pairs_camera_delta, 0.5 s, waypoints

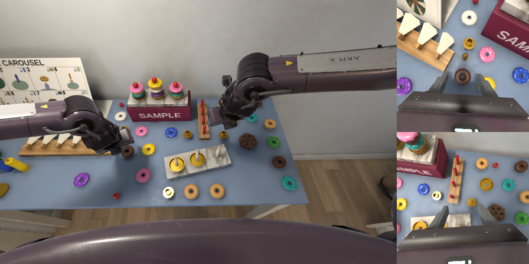R 77 -38 609, -11 17 98, 97 -21 14, 68. L -290 47 645, -17 19 97, 91 -35 23, 68. Base. Head -2 56. Camera 631, 0 -55 -83

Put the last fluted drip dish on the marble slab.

R: position x=+58 y=-62 z=+60 rotation rx=+0.4 ry=+0.3 rz=+0.4 grip=+7 | L: position x=+0 y=+0 z=+0 rotation rx=+0.0 ry=-0.1 rz=+0.0 | base forward=+0 left=+0 turn_left=+0.0
